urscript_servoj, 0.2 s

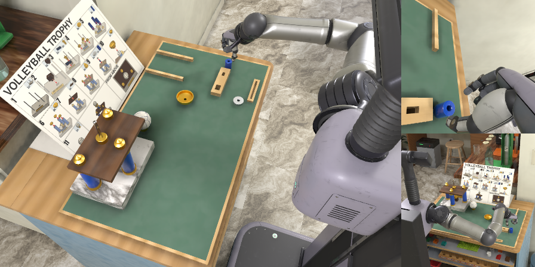R joints 129 106 46 111 -133 -65 58, 410 -475 77, 0 0 -100, 74 -67 1, 26, tips 13 13 104, 13 65 105, 5 36 62, -8 34 55. Torso joints 750. Base. Camera 207 372 866, 19 -53 -83, -94 -33 -1
servoj([2.2468, 1.8573, 0.8067, 1.9322, -2.3167, -1.1430, 1.0106])
rq_move(174)
set_thumb([0.013, 0.013, 0.104])
set_index([0.013, 0.065, 0.105])
set_middle([0.005, 0.036, 0.062])
set_ring([-0.008, 0.034, 0.055])
set_torso([0.750])
set_base([0.000, 0.000, 0.0000])

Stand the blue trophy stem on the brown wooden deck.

servoj([2.2429, 1.8591, 0.7970, 1.9247, -2.3242, -1.1274, 1.0135])
set_thumb([0.013, 0.012, 0.104])
set_index([0.014, 0.066, 0.105])
set_middle([0.005, 0.036, 0.063])
set_base([0.000, 0.000, -0.0004])
